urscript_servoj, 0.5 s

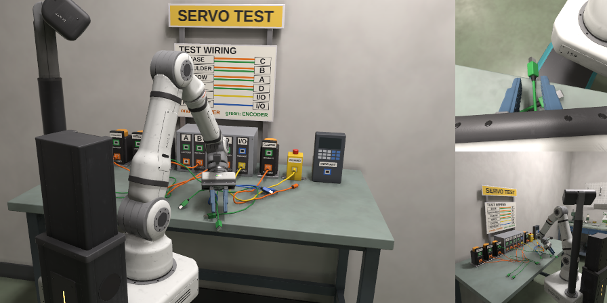R joints -1 14 129 -22 73 160, 327 -77 39, -53 -37 -76, -57 82 0, 28. Torso joints 386. Base. Camera -670 -654 557, 84 47 -27, 49 -87 2
servoj([-0.0110, 0.2485, 2.2557, -0.3859, 1.2702, 2.7862])
rq_move(191)
set_torso([0.386])
set_base([0.000, 0.000, 0.0000])

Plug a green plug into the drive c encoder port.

servoj([0.0158, 0.2332, 2.3285, -0.4082, 1.1534, 2.7748])
set_base([0.000, 0.000, 0.0001])
